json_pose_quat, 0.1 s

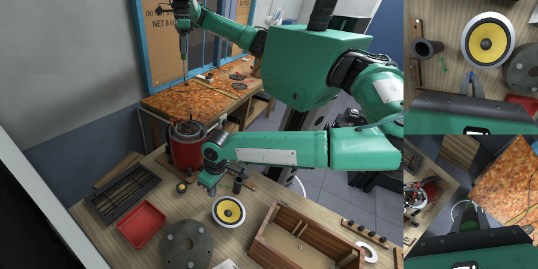R 499 -295 402, 0 0 -100, -26 -97 0, 29. L 612 205 66, -1 0 -100, 91 42 -1, 8. Base. Camera 837 516 602, -39 -69 -61, -88 46 4
{"right": {"position": [0.499, -0.295, 0.402], "rotation": [0.002, 0.992, -0.129, -0.001], "gripper": 0.029}, "left": {"position": [0.612, 0.205, 0.066], "rotation": [0.003, -0.539, -0.843, 0.001], "gripper": 0.008}, "base": [0.000, 0.000, 0.000]}

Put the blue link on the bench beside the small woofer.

{"right": {"position": [0.499, -0.296, 0.402], "gripper": 0.000}, "left": {"position": [0.610, 0.205, 0.039], "rotation": [0.001, -0.538, -0.843, 0.000], "gripper": 0.000}}
